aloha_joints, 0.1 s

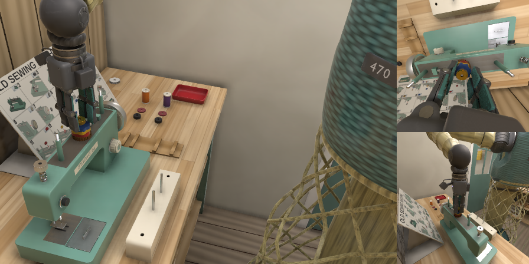R joints 121 75 35 124 83 65 112, 543 -426 246, 0 0 -100, 90 43 0, 35. Torso joints 839. Base. Camera 634 266 694, -41 -70 -58, -89 45 9
[2.111, 1.305, 0.618, 2.162, 1.440, 1.141, 1.948, 0.31, 0.839, 0.000, 0.000, 0.000]

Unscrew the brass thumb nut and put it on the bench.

[2.105, 1.306, 0.625, 2.163, 1.440, 1.144, 2.376, 0.31, 0.840, 0.000, 0.000, 0.000]
